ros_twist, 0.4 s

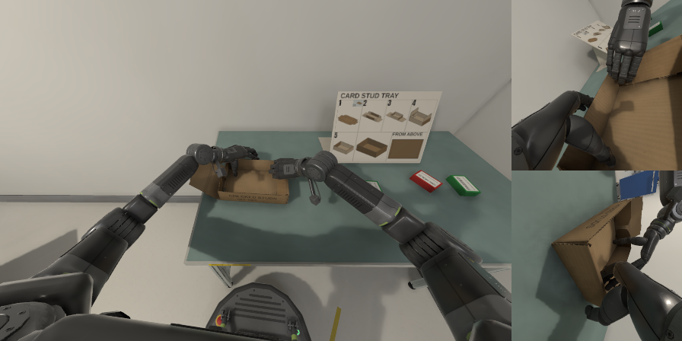R 560 -60 38, 65 -11 -75, -3 98 -17, 49, tips 15 19 124, 21 81 125, 4 86 126, -12 80 122, -28 82 110. L 586 108 34, 22 -26 -94, -61 72 -34, 96, tips 15 11 122, 21 -107 124, 4 -106 125, -13 -107 121, -28 -104 102. Base. Head 6 46. Camera 92 8 571, 66 8 -75, 11 -99 -1

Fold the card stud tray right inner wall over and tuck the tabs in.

right_twist: {linear: {x: 0.005, y: 0.004, z: -0.010}, angular: {x: -0.03, y: -0.04, z: 0.02}}
right_gripper: {position: 0.038}
right_thumb: {thumb_x: 0.000, thumb_y: 0.013, thumb_z: -0.002}
right_index: {index_x: -0.001, index_y: -0.010, index_z: -0.003}
right_middle: {middle_x: 0.000, middle_y: -0.014, middle_z: -0.001}
right_ring: {ring_x: 0.000, ring_y: -0.014, ring_z: 0.000}
right_little: {little_x: 0.000, little_y: -0.014, little_z: 0.000}
left_twist: {linear: {x: 0.001, y: 0.001, z: -0.001}, angular: {x: 0.00, y: 0.00, z: 0.00}}
left_gripper: {position: 0.088}
left_thumb: {thumb_x: 0.000, thumb_y: 0.000, thumb_z: 0.000}
left_index: {index_x: 0.000, index_y: 0.000, index_z: 0.000}
left_middle: {middle_x: 0.000, middle_y: 0.000, middle_z: 0.000}
left_ring: {ring_x: 0.000, ring_y: 0.000, ring_z: 0.000}
left_little: {little_x: 0.000, little_y: 0.000, little_z: 0.000}
cmd_vel: {linear: {x: 0.000, y: 0.000}, angular: {z: 0.000}}
head: {pan: 0.00, tilt: 0.00}
